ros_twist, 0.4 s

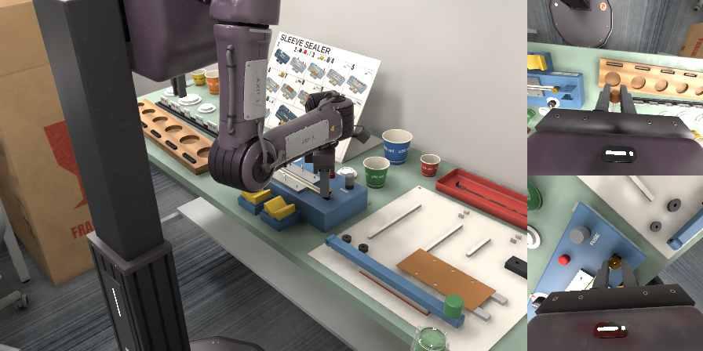R 322 -157 82, 0 -1 -100, -76 -65 1, 21. L 248 295 230, 0 0 -100, 5 100 0, 17. Base. Camera -480 -870 779, 56 65 -52, 73 -68 -6

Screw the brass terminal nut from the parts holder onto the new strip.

right_twist: {linear: {x: 0.007, y: 0.003, z: -0.001}, angular: {x: 0.00, y: 0.00, z: -1.13}}
right_gripper: {position: 0.000}
left_twist: {linear: {x: 0.000, y: 0.000, z: 0.000}, angular: {x: 0.00, y: 0.00, z: 0.00}}
left_gripper: {position: 0.000}
cmd_vel: {linear: {x: 0.000, y: 0.000}, angular: {z: 0.000}}
